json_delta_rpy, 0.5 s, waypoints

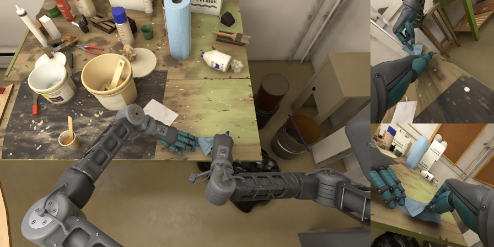R 428 85 842, 43 -14 -89, 85 -29 45, 0, tips 12 43 125, 17 51 126, 6 45 63, -10 43 56. L 478 257 778, 7 -12 -99, 37 92 -8, 29, tips 56 -104 74, 27 -142 98, 5 -154 101, -18 -145 97. Base. Camera 145 215 1587, 46 -3 -89, -13 -99 -4

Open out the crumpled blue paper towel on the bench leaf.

{"right": {"position": {"x": 21.2, "y": -22.9, "z": 14.6}, "rotation": {"roll": 4.0, "pitch": 11.8, "yaw": -0.9}, "thumb": {"thumb_x": 5.5, "thumb_y": 22.2, "thumb_z": -9.2}, "index": {"index_x": 2.9, "index_y": -21.5, "index_z": -9.7}, "middle": {"middle_x": 0.0, "middle_y": -0.4, "middle_z": 0.3}, "ring": {"ring_x": 0.0, "ring_y": 0.1, "ring_z": 0.0}}, "left": {"position": {"x": -1.0, "y": 8.7, "z": -15.4}, "rotation": {"roll": 5.2, "pitch": -1.1, "yaw": 0.5}, "grip": 0.15, "index": {"index_x": -1.8, "index_y": 9.6, "index_z": 8.8}, "middle": {"middle_x": 1.4, "middle_y": 28.7, "middle_z": 22.6}, "ring": {"ring_x": 0.7, "ring_y": 0.0, "ring_z": 0.1}}, "base": {"forward": -0.1, "left": 0.0, "turn_left": 0.0}}
